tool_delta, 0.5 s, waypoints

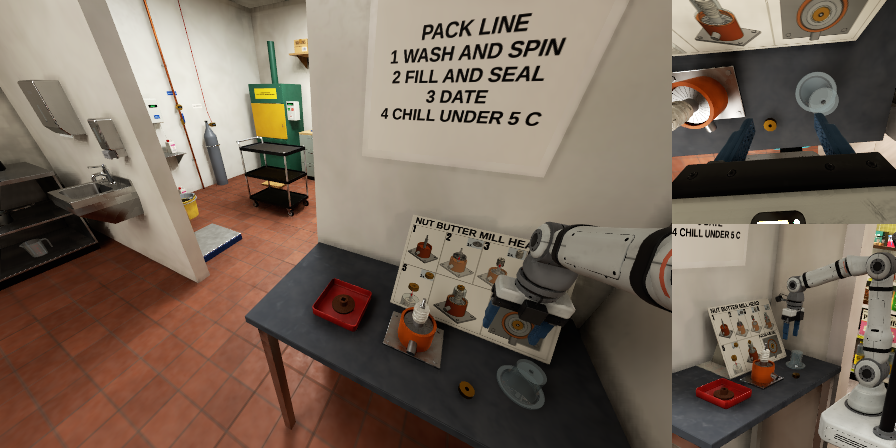R 376 443 303, 0 100 0, 88 0 -47, 73. Base. Camera 609, 0 51 86, 100 0 0

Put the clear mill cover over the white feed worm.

R496565551500500499500 B500500500
